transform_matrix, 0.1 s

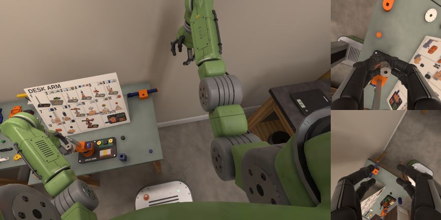R 653 -200 336, 14 9 -99, -84 -52 -16, 49, tips 19 -33 146, 18 32 147, -18 33 147, -18 -34 147. L 389 407 129, 0 1 -100, 92 40 0, 0, tips 18 3 146, 18 -7 146, -18 -20 146, -18 20 146. Base. Camera 99 -12 858, 48 -9 -87, -19 -98 0
right matrix: 0.532 -0.836 0.138 0.653 -0.847 -0.524 0.089 -0.200 -0.002 -0.164 -0.986 0.336; gripper: 0.049; thumb: 0.019 -0.033 0.146; index: 0.018 0.032 0.147; middle: -0.018 0.033 0.147; ring: -0.018 -0.034 0.147
left matrix: -0.396 0.918 -0.003 0.389 0.918 0.396 0.009 0.407 0.009 0.000 -1.000 0.129; gripper: 0.000; thumb: 0.018 0.003 0.146; index: 0.018 -0.007 0.146; middle: -0.018 -0.020 0.146; ring: -0.018 0.020 0.146
base: 0.000 0.000 0.000

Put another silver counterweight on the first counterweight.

right matrix: 0.532 -0.836 0.138 0.653 -0.847 -0.524 0.090 -0.200 -0.003 -0.164 -0.986 0.336; gripper: 0.050; index: 0.018 0.033 0.147; middle: -0.018 0.033 0.146; ring: -0.018 -0.033 0.146
left matrix: -0.396 0.918 -0.003 0.388 0.918 0.396 0.009 0.406 0.009 0.001 -1.000 0.123; thumb: 0.018 -0.010 0.139; index: 0.018 0.013 0.135; middle: -0.018 0.000 0.138; ring: -0.018 0.000 0.138
